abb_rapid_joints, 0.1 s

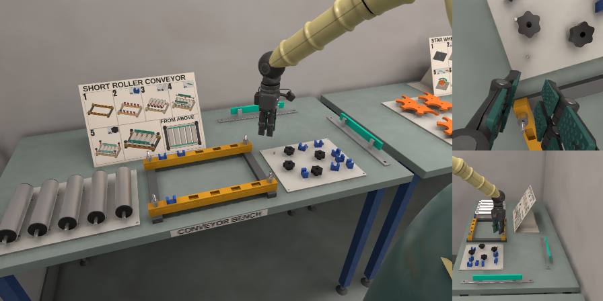R joints 131 15 19 88 -32 -50 -22, 842 -211 114, 1 0 -100, -71 70 0, 30. Torso joints 605. Base. Camera 67 340 659, 74 -37 -56, -45 -89 -2
MoveAbsJ [130.8,15.2,18.9,88.1,-31.9,-49.8,-22.0], vmax, fine, tool0;
g_MoveTo 30.4;
Set_torso [605.0];
Set_base [0.0,0.0,0.0];

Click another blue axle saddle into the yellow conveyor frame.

MoveAbsJ [133.4,18.6,14.0,91.0,-31.4,-48.4,-19.3], vmax, fine, tool0;
